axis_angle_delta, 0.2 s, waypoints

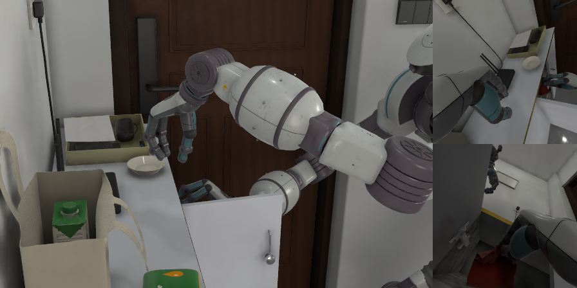R 853 -124 863, 97 19 -18, 18 4 98, 0, tips 21 46 154, 30 63 155, 8 62 155. L 890 92 1124, 0 1 -100, -74 67 1, 30, tips 22 -33 153, 29 -83 155, 6 -83 154. Camera 1044 1404 1679, -18 -91 -37, -98 19 1

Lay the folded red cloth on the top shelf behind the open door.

right position: 4.4 0.3 0.0; rotation: 0.23 -0.97 -0.02 1.4; thumb: 0.5 3.6 -1.6; index: -0.2 -2.6 -1.2; middle: -0.1 -1.3 -0.7
left position: 0.0 0.0 0.0; gripper: 3.0; thumb: 0.0 0.0 0.0; index: 0.0 0.0 0.0; middle: 0.0 0.0 0.1
